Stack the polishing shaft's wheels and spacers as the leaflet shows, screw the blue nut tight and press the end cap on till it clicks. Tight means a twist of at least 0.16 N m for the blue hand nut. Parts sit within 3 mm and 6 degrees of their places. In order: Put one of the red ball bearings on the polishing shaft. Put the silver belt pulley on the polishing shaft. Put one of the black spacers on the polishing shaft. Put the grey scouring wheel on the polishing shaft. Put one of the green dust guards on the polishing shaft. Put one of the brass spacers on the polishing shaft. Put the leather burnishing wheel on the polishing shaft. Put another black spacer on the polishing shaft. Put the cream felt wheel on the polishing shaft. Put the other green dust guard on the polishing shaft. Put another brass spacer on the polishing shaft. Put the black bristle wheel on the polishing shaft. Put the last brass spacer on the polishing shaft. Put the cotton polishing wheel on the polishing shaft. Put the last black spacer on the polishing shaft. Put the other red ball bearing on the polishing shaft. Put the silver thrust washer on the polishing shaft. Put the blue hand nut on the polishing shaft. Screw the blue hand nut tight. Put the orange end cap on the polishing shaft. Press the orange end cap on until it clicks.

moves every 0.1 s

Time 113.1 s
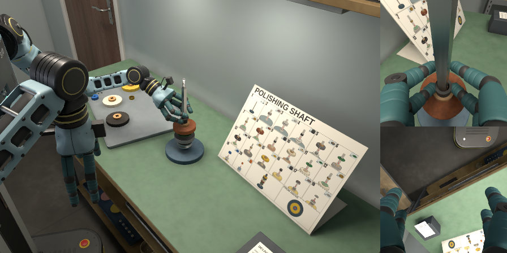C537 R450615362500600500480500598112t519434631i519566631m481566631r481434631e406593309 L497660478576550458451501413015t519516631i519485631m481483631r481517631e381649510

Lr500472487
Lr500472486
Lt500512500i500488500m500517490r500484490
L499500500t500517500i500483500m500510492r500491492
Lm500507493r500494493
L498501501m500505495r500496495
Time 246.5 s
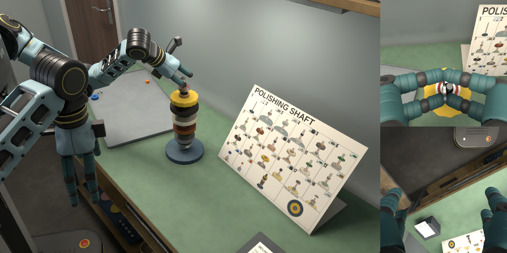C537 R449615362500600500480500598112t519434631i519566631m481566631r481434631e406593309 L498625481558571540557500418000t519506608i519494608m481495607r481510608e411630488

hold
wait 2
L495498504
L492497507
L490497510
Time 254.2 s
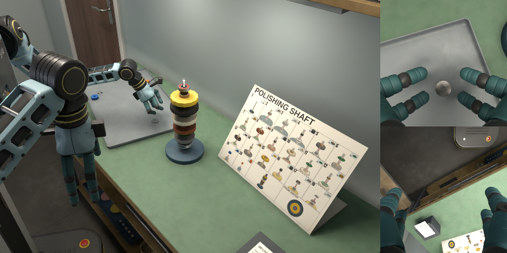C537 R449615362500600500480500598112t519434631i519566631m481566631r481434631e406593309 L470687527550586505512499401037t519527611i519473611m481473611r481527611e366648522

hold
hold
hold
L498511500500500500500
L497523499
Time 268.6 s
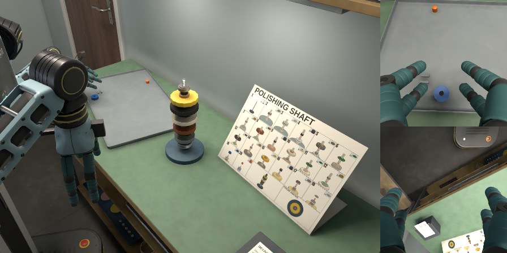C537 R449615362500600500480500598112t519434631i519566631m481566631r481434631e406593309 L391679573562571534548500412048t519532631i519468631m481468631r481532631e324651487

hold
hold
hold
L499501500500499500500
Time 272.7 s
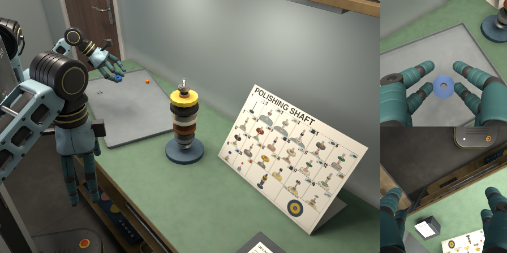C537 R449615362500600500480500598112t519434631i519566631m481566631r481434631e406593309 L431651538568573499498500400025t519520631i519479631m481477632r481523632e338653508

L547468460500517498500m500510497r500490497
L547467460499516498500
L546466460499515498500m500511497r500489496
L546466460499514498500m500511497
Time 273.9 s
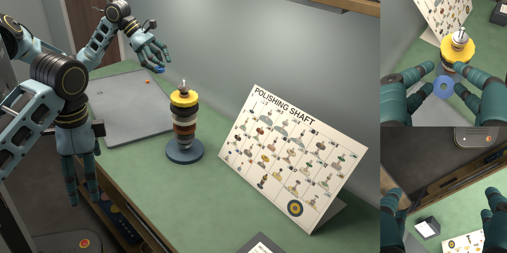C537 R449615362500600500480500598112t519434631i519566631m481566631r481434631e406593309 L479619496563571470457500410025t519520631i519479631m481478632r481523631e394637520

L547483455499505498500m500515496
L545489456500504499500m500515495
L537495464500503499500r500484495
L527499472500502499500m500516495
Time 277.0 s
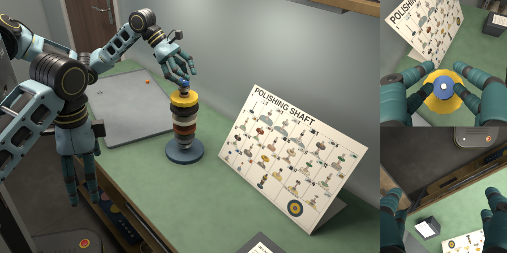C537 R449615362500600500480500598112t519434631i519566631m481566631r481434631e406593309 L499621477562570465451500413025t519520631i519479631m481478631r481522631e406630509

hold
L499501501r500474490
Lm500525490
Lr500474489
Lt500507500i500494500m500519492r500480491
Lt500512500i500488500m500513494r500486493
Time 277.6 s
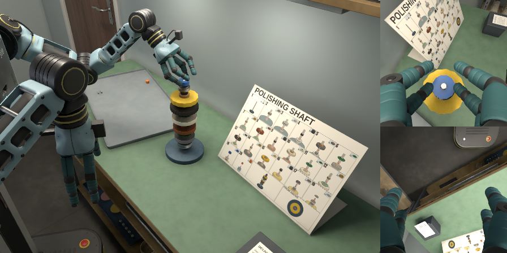C537 R449615362500600500480500598112t519434631i519566631m481566631r481434631e406593309 L499621477562570465451500413031t519524631i519477631m481478631r481522631e406631509

L499500501m500511494r500488494
Li500493500m500509495r500490495
L498500501m500507496r500491496
Lm500506497r500493497
L498499501m500504498r500494497
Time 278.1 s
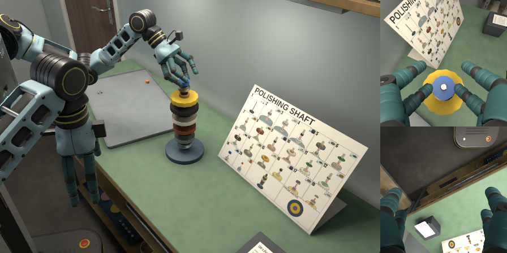C537 R450615362500600500480500598112t519434631i519566631m481566631r481434631e406593309 L499622477562570465451500413048t519532631i519468631m481477629r481523629e406631509

L498498502m500503499r500496498
L498497502m500501500r500498499
L498498502502500503500m500500501r500499500
L498498501504500507500m500498501r500501501
L498499501506500511500m500497501r500502501
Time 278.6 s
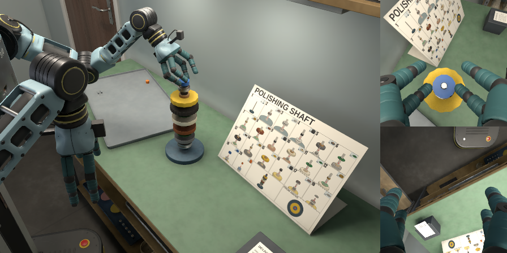C537 R449615362500600500480500598112t519434631i519566631m481566631r481434631e406593309 L499621477559574467451500413048t519532631i519468631m481475630r481525629e407629509

L499500501508500514500m500495501r500503501
L499500501509500515500m500494501r500506501
L498500501509500516500m500494501r500506501
L498500500509500516500r500505501
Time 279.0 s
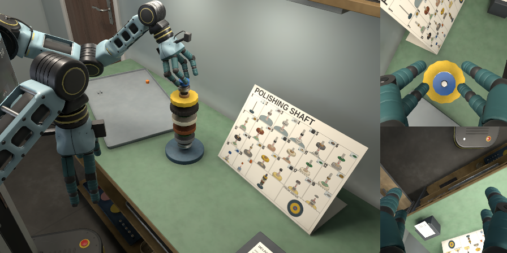C537 R450615362500600500480500598112t519434631i519566631m481566631r481434631e406593309 L498622477544586475451500413048t519532631i519468631m481469631r481530630e413621507

L498500501509500516500
L498500501510500516500
L498500501510500516500
L498500500509500516500
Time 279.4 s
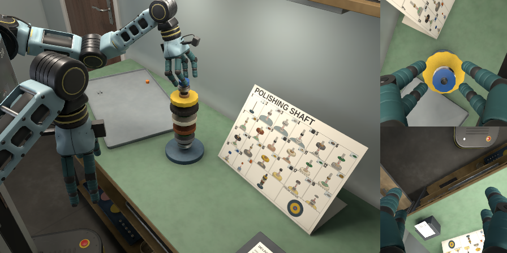C537 R449615362500600500480500598112t519434631i519566631m481566631r481434631e406593309 L498623478526595485451500413048t519532631i519468631m481468631r481531631e419611503

L498500500509500516500
L498500500509500515500
L499500501509500515500
L499500501508500513500
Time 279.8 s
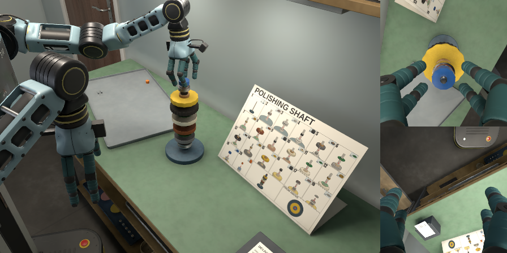C537 R449615362500600500480500598112t519434631i519566631m481566631r481434631e406593309 L498623478508600495451499413048t519532631i519468631m481468631r481531631e423599496

L498500501507500510500
L497500501504500506500
hold
hold
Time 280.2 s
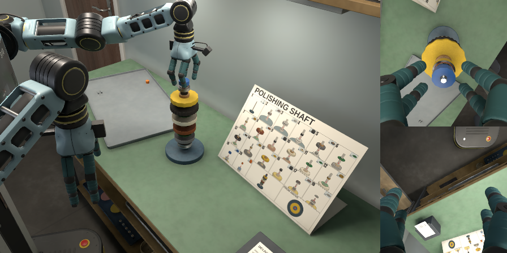C537 R449615362500600500480500598112t519434631i519566631m481566631r481434631e406593309 L497623478500600500451500413048t519532631i519468631m481468631r481531631e424589490

hold
hold
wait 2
L497500501
L496500501
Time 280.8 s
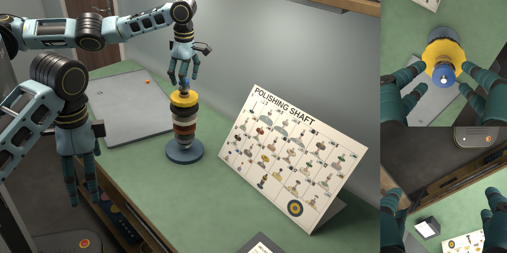C537 R449615362500600500480500598112t519434631i519566631m481566631r481434631e406593309 L497623478500600500451500413048t519532631i519468631m481468631r481531631e424589490

hold
hold
hold
L497501501t500495500i500505500m500505500r500495500
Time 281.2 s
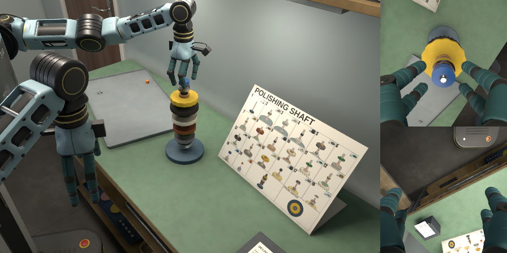C537 R449615362500600500480500598112t519434631i519566631m481566631r481434631e406593309 L497623478500600500451500413048t519532631i519468631m481468631r481531631e424590490

L497502502
Li500505500m500505500r500495500
Lt500497500i500506499m500506499r500494499
Lt500489497i500518495m500518495r500482495
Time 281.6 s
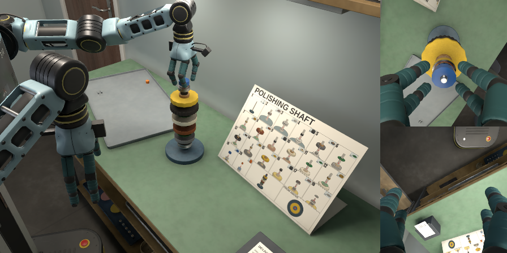C537 R449615362500600500480500598112t519434631i519566631m481566631r481434631e406593309 L497624478500600500451500413035t519526631i519475631m481475631r481525631e424591491

Lt500496500i500507499m500507499r500494499
Lt500502501i500496501m500496501r500504501
Lt500498501i500500502m500500502r500500502
L498500501t500491501r500498502
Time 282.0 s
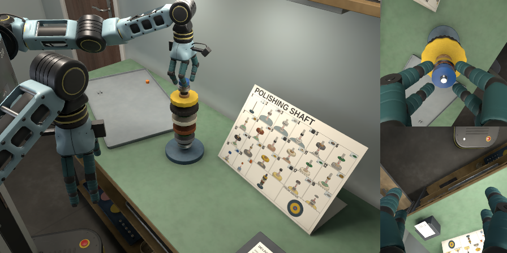C537 R449615362500600500480500598112t519434631i519566631m481566631r481434631e406593309 L497624478500600500451500413026t519522631i519479631m481479631r481520631e424591491

L498501501m500504500r500497500
L498502501t500495500i500505500m500504500r500496500
Lt500500499i500504500m500504500r500495500
hold
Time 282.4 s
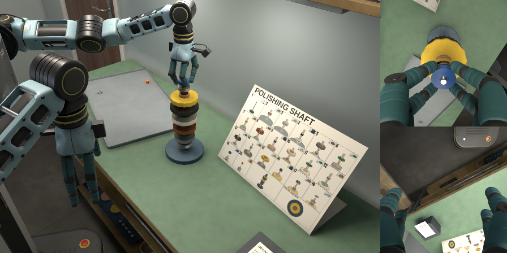C537 R449615362500600500480500598112t519434631i519566631m481566631r481434631e406593309 L497625478500600500451500413015t519516631i519485631m481484631r481515631e424591491

L498500501500504500500t500492497i500508497m500508497r500493497
L497500501500523500500t500486495i500516493m500515493r500485493
L497499501500545500500t500481492i500522488m500522489r500478488
L497499501500562500500t500483492i500523487m500523488r500477488
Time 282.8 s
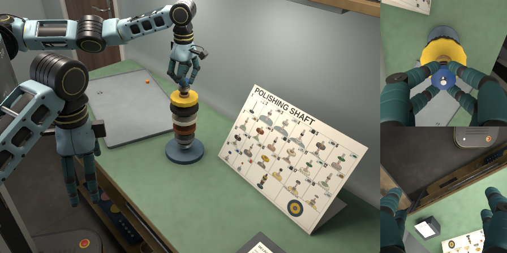C537 R450615362500600500480500598112t519434631i519566631m481566631r481434631e406593309 L497625478500600500433500425009t519512630i519487630m481487629r481512629e424591491

L498499501500568500500t499483492i500525486m500523487r500477487
L497498501500570500500t499483492i500526486m500524487r500476487
L497498501500571500500i500525487m500522488r500477488
L497498501500571500500t499484493i500523487r500478488
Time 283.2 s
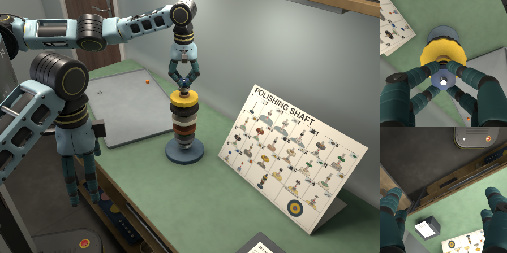C537 R450615362500600500480500598112t519434631i519566631m481566631r481434631e406593309 L497625478500600500400500507007t520511629i519488630m481488629r481512629e424590491

L497498501499570500500t499485493i500523488m500521489r500479489
L497498501499570500500t499486494i500522489m500520490r500480490
L497499501500570500500i500521489m500519490r500481490
L497499501500571499500m500518491r500482491
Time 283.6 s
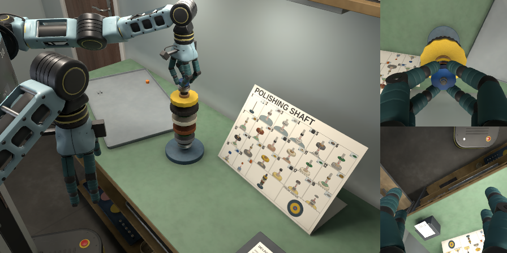C537 R450615362500600500480500598112t519434631i519566631m481566631r481434631e406593309 L497625478500600500438500578008t520511630i519487630m481488629r481512629e424590492

L497499501500571500500t499487494i500520490
L497499501500570500500r500483491
L497498501500570500500t499488495m500517492r500483492
L497498501500570500500
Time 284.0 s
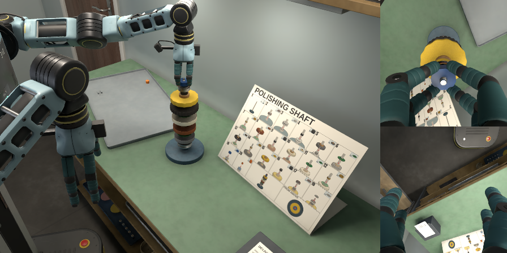C537 R450615362500600500480500598112t519434631i519566631m481566631r481434631e406593309 L497625478499600500515500599008t520511630i519487630m481488629r481512629e424589492

L497499501500571500500
L497499501500571500500i501519491m501517492r501484492
L497499501500571500500
L497499502500570500500i501519491m501516492r501484492
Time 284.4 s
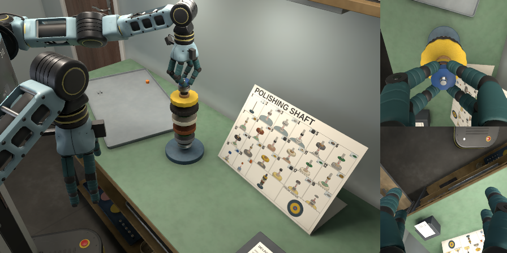C537 R450615362500600500480500598112t519434631i519566631m481566631r481434631e406593309 L497625478499600501584500555008t520511630i519487630m481488629r481512629e424588492

L497499502499566499500t499489495m501516492
L497499502499547499500i501519491m501516493r501485493
L497499502500525500500i501518491m501516493r501485493
L497499502500508500500
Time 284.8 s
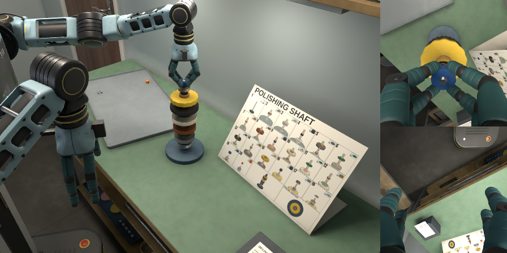C537 R450615362500600500480500598112t519434631i519566631m481566631r481434631e406593309 L497625478500600500600500506008t520511630i519487630m481488630r481512629e424589493

hold
hold
hold
L497498502500500500500t499492497i501514494m501512495r501488495
L497498502500496500500t500497499i500505498m500504498r500496498
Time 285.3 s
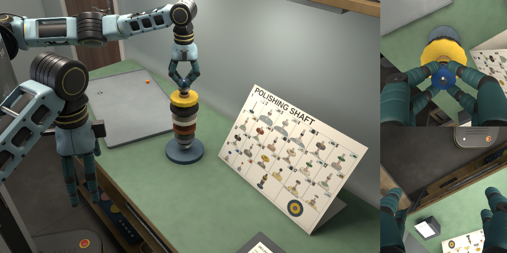C537 R450615362500600500480500598112t519434631i519566631m481566631r481434631e406593309 L497625478500600500600500506008t520512630i519487630m481487630r481512630e424588493

L497497502500477500500t500501500i500499500m500499500r500501500e499494499
L497498502500454500500t500503500i500497500m500497500r500503500
L497498502500437500500t500505500i500495500m500495500r500505500
L497499501500431500500t499512500i500488500m500489500r500512500
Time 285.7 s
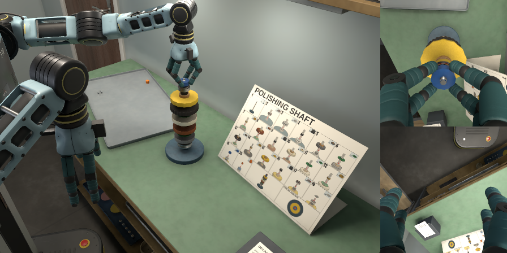C537 R449615362500600500480500598112t519434631i519566631m481566631r481434631e406593309 L497624478500600500584500554017t520516630i519483630m481482630r481517630e424587493

L497499501500430500500t499512501m500488501r500514501
L498500501500430500500t499508501i500493501m500492501
L498499501500430500500m500497501r500504501
L498500500500430500500m500501500r500499501
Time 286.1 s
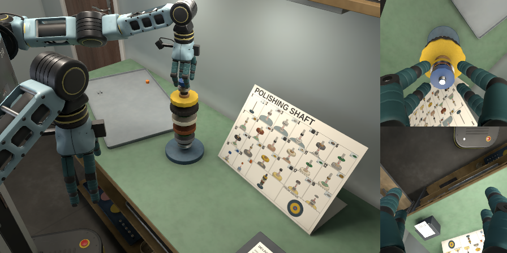C537 R450615362500600500480500598112t519434631i519566631m481566631r481434631e406593309 L497624478500600500517500599036t519526631i519474631m481473631r481528631e424588492

L497499500500430500500m500501500
L497500501500429500500
L497500501500429500500
L497500501500430500500
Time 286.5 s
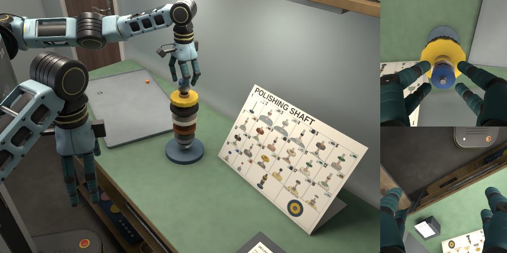C537 R449615362500600500480500598112t519434631i519566631m481566631r481434631e406593309 L497625478500600500439500579036t519527631i519474631m481474631r481526631e424589492

L497499501500430500500
L498499501500430500500
L498499501500430500500
L498500501500430500500
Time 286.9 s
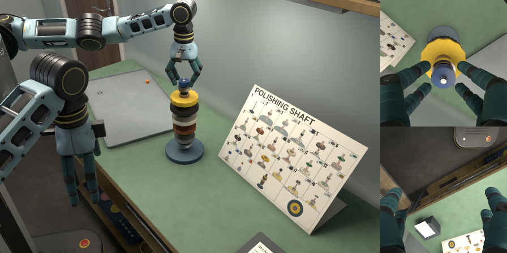C537 R449615362500600500480500598112t519434631i519566631m481566631r481434631e406593309 L497624478499600500400500509036t519527631i519474631m481474631r481526631e424589491

Re503501501 L497500501500430499500e500501501
L497500501500429499500
L497499501500429499500
L498499501500429500500
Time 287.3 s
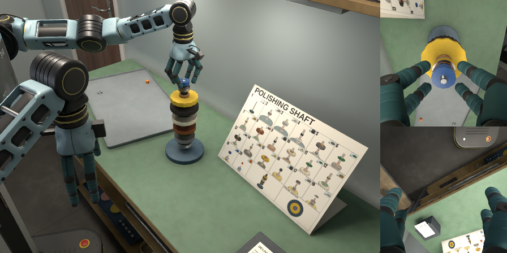C537 R449615362500600500480500598112t519434631i519566631m481566631r481434631e406593309 L497624478500600500427500432036t519527631i519474631m481474631r481526631e424591491

L498499501500430500500
L498499500500430500500
L497500501500430500500
L497499501500430500500
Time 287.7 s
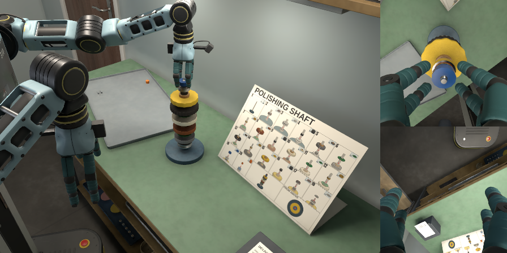C537 R449615362500600500480500598112t519434631i519566631m481566631r481434631e406593309 L497624478500600500500500400036t519527631i519474631m481474631r481526631e424591490

L498500501500430500500
L498499500500430500500
L498500501501430500500
L497499501501433500500
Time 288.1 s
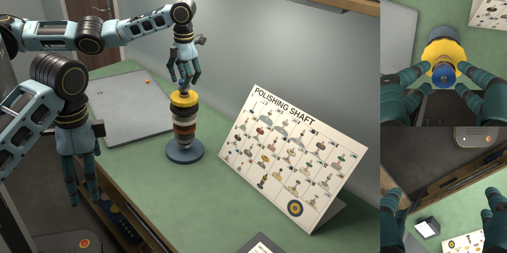C537 R449615362500600500480500598112t519434631i519566631m481566631r481434631e406593309 L497624478500600500574500433036t519527631i519474631m481474631r481526631e424591488

L497500501501453500500
L497500501500475500500
L498500501
hold
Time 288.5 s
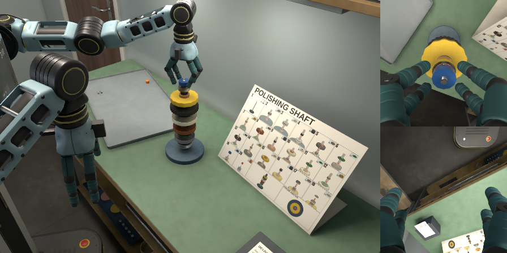C537 R449615362500600500480500598112t519434631i519566631m481566631r481434631e406593309 L497624478500600500591500459036t519527631i519474631m481474631r481526631e424591488

hold
hold
L497500501t500494500i500506500m500506500r500493500
Lt500488500i500512500m500512500r500488500
L497502501t500493500i500506500m500507500r500494500
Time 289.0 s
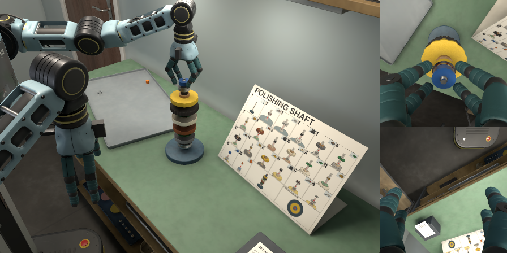C537 R449615362500600500480500598112t519434631i519566631m481566631r481434631e406593309 L497624478500600500591500459026t519521631i519479631m481478631r481521632e424591488

Lt500491497i500514495m500514495r500486495
Lt500496500i500504500m500505500r500496500
L498499501500503500500t500490496i500515494m500515494r500484493
L498499501500523499500t500480490i500527485m500529484r500471483
